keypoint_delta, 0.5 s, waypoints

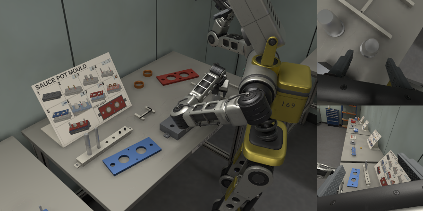R 196 403 1211, -80 16 -57, -58 -40 71, 110. L 296 852 1245, 16 87 47, 95 0 -31, 69. Base. Camera 944, 0 60 80, 100 -1 0

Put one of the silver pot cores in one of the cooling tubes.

L511563533500499500501499501 B500500500
